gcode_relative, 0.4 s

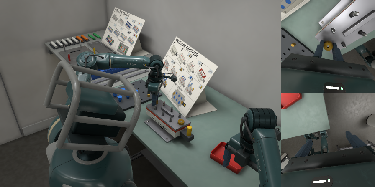R 375 -282 200, 0 0 -100, 0 -100 0, 110. L 491 288 96, 0 0 -100, -79 -61 0, 29. Base. Camera -160 -534 821, 48 69 -54, 82 -57 -1

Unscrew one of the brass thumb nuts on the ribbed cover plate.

T2 G91 G1 X0.0 Y0.0 Z0.0 A0.0 B0.0 C-29.1 S43.9
